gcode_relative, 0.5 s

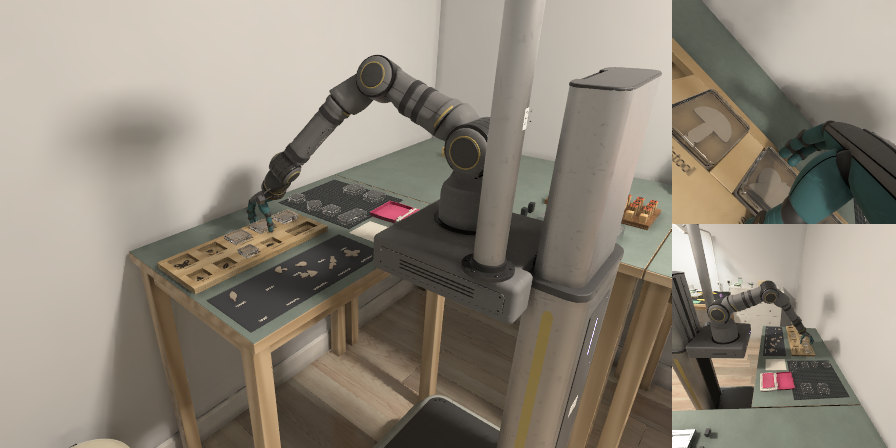R 603 144 28, 2 -1 -100, 100 -2 2, 65, tips 13 0 105, 18 77 106, 3 77 105. Base. Camera -347 839 584, 62 -65 -44, -73 -68 -2

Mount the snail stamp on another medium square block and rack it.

G91 G1 X-0.3 Y-7.9 Z15.4 A0.0 B0.0 C0.0 S63.8
M100 (thumb) 0.1 2.2 0.0
